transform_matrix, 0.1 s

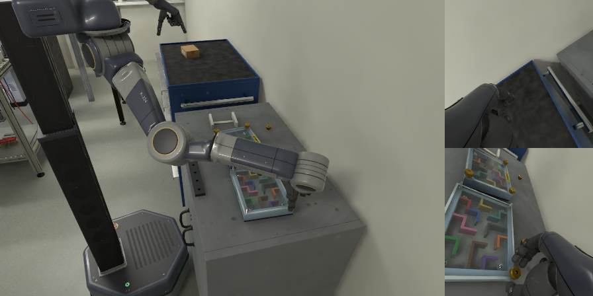R 431 -577 53, 0 0 -100, 67 74 0, 30, tips 15 24 125, 24 69 126, 6 69 125, -10 40 66, -21 39 60. L 402 290 302, 0 0 -100, -99 12 0, 71, tips 15 12 123, 15 -104 124, 6 -44 74, -10 -41 66, -21 -39 60. Base. Camera 17 -979 643, 36 72 -60, 90 -45 0
right matrix: -0.743 0.669 -0.004 0.431 0.669 0.743 0.000 -0.577 0.003 -0.003 -1.000 0.053; gripper: 0.030; thumb: 0.015 0.024 0.125; index: 0.024 0.069 0.126; middle: 0.006 0.069 0.125; ring: -0.010 0.040 0.066; little: -0.021 0.039 0.060
left matrix: -0.121 -0.993 -0.003 0.402 -0.993 0.121 0.001 0.290 0.000 0.003 -1.000 0.302; gripper: 0.071; thumb: 0.015 0.012 0.123; index: 0.015 -0.104 0.124; middle: 0.006 -0.044 0.074; ring: -0.010 -0.041 0.066; little: -0.021 -0.039 0.060
base: 0.000 0.000 0.000

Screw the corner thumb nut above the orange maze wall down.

right gripper: 0.019; thumb: 0.015 0.030 0.125; index: 0.024 0.063 0.126; middle: 0.006 0.064 0.125; ring: -0.010 0.041 0.065
left matrix: -0.121 -0.993 -0.003 0.402 -0.993 0.121 0.000 0.290 0.000 0.003 -1.000 0.302; thumb: 0.015 0.013 0.123; index: 0.015 -0.106 0.124; middle: 0.006 -0.044 0.075
